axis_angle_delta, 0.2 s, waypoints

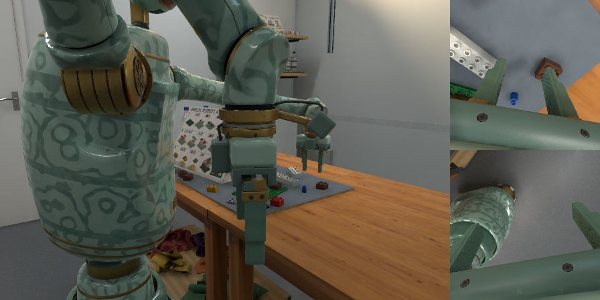R 294 -373 205, 0 0 -100, 0 -100 0, 110. L 612 398 75, 0 -1 -100, 84 -55 1, 45. Base. Camera 251 -761 386, 4 98 -20, 100 -4 -1

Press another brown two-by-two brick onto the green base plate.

right position: 0.0 0.0 0.0
left position: 0.0 0.0 0.0
base: -2.2 3.9 -4.6
